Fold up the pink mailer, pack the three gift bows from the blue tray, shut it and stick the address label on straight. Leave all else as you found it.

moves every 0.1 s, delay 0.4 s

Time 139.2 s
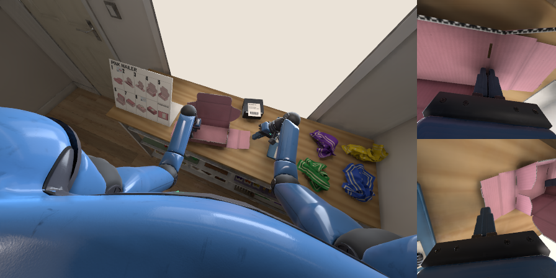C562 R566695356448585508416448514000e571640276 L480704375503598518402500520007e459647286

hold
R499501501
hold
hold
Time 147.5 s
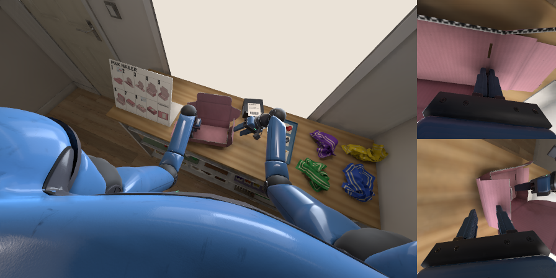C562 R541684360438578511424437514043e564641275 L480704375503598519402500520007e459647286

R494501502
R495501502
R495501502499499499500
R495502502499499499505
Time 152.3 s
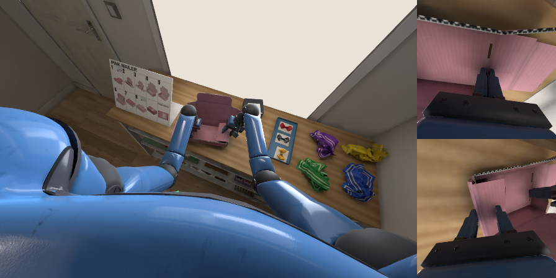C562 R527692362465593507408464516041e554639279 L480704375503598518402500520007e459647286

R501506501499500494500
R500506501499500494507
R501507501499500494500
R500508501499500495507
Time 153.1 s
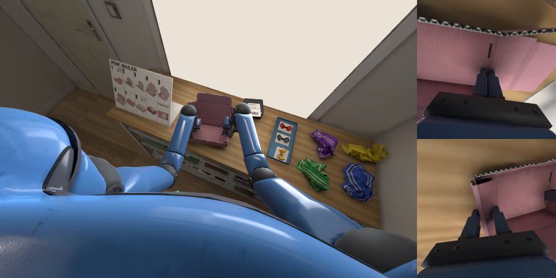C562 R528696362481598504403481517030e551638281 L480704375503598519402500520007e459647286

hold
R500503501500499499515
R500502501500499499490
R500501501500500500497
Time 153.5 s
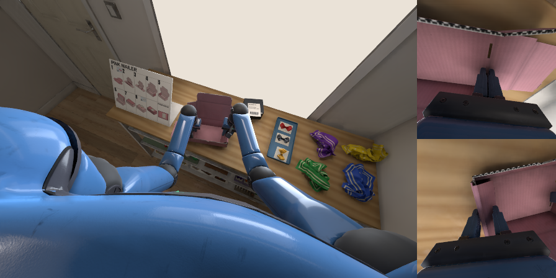C562 R528697362485599504403485517029e550637282 L480704375503598519402500520007e459647286

R500501501500500500494
hold
R498500502500500501500
hold
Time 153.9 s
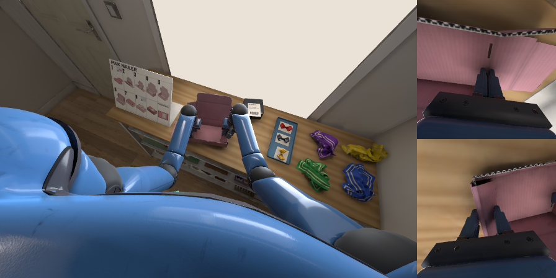C562 R527697362485599504403485517033e549637282 L480704375503598518402500520007e459647286

hold
hold
R500502502
R500503502500500499497
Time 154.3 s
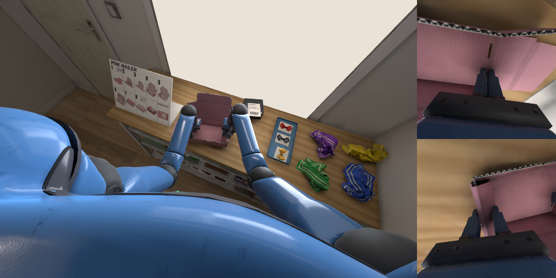C562 R528697362485599503403485517029e550637282 L480704375503598519402500520007e459647286

R499504502499500498508
R499505502499500498507
R499507501499499498500
R499508501500499498505
R500509501499500498500
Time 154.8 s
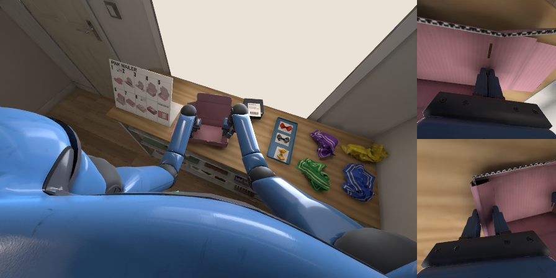C562 R528698362486599503403485517029e549637282 L480704375503598519402500520007e459647286

R499509501499500498506
R499507500499499498500
R499506501499499498506
R499506500499500498500
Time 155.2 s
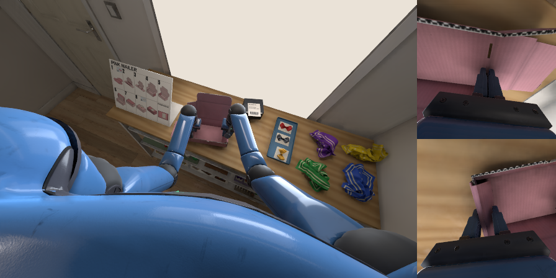C562 R528700363490599503402490517025e548636284 L479704375503598519402500520007e459647286

R499505500499500497507
R500505500499500497500
R500505500499500497507
R500504500
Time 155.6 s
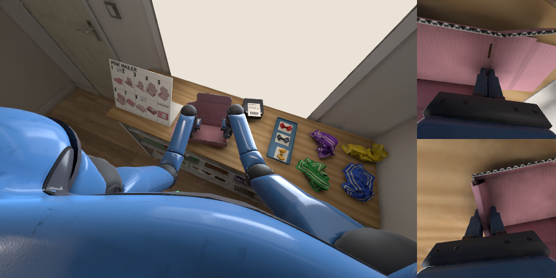C562 R528701363494600502402494517020e547635284 L479704375503598519402499520007e459647286

R500504500499499498500
hold
R500504500499500499500
hold
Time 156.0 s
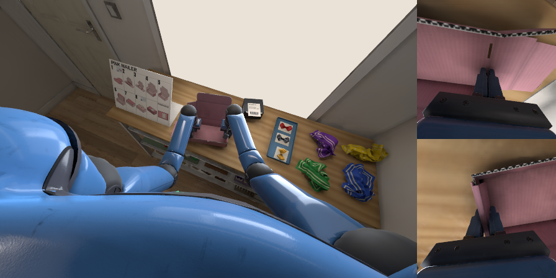C562 R529701362498600501402498517018e547635285 L479704375503598519402500520007e459647286

R500503500500500499500
hold
hold
R500503500499500500490
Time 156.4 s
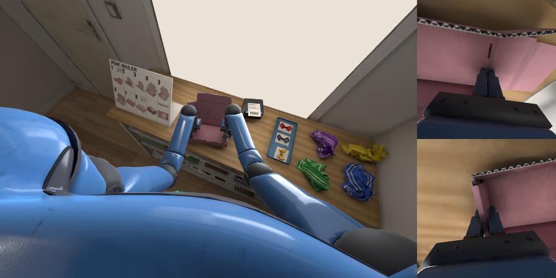C562 R529702362500600500401500517017e546635285 L480704375503598519402500520007e459647286

hold
R500502500
hold
hold
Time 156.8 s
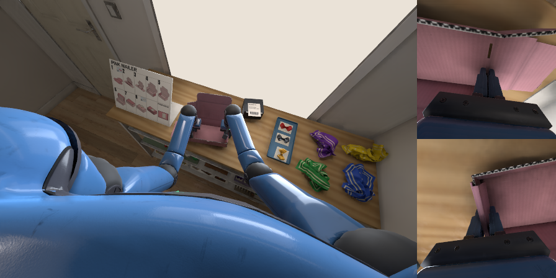C562 R529702362500600501401500517017e546635285 L480704375503598519402500520007e459647286

R499502500500500499493
R499502500500500499493
R498502500500499500493
R498502500500499500494
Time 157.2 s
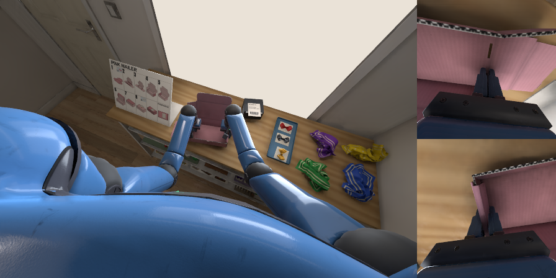C562 R530702362500600500401500517014e546635285 L480704375503598519402500520007e459647286

R498502500500500500494
hold
hold
hold
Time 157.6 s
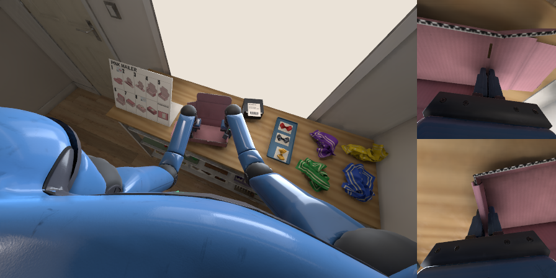C562 R530702362500600500401500517013e546635285 L479704375503598519402499520007e459647286

R498503500
R498504500
hold
R498505500
R498506500
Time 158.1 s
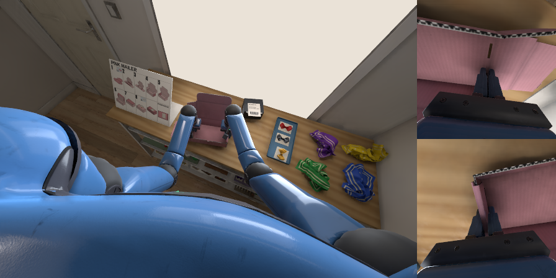C562 R530702362500600500402500517013e546635285 L479704375503598519402499520007e459647286

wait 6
R498506500500499500507
hold
R499506500
hold
R499507500
R499508500
R499509500
R499509500
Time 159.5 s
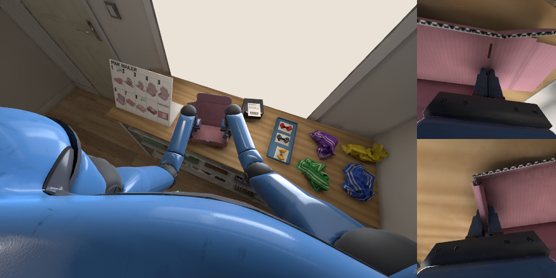C562 R530702362500600501401500517013e546635285 L480704375503598519402500520007e459647286

R499510500
hold
R499509500
R499510499
